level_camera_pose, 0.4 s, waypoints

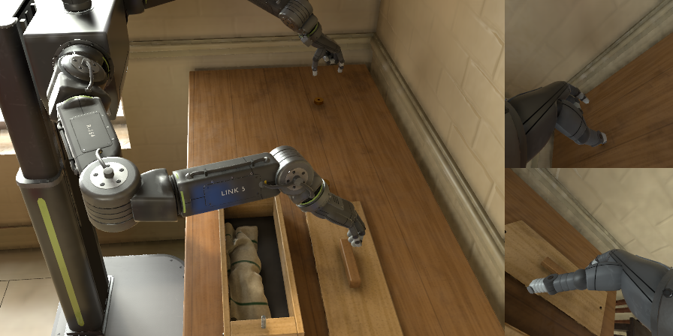R 156 750 737, 0 100 0, 100 0 6, 69, tips 72 -9 84, 18 72 105, 3 71 105, -11 74 102, -24 78 90. L 210 734 1373, 0 100 1, -97 0 -23, 41, tips 13 -4 104, 13 -78 105, 5 -36 63, -8 -34 56, -18 -33 50. Base. Camera 893, 0 62 78, 100 0 0
R539687434500600500600500506069t500500500i500500500m500500500r500500500l500500500 L553684593500600501403500477041t500500500i500500500m500500500r500500500l500500500 B500500500

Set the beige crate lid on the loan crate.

R543690439500600500600500506051t441516521i500496500m500497500r500494500l500493501 L552688599500600501403500476033t500497500i500508500l500501501 B501500500
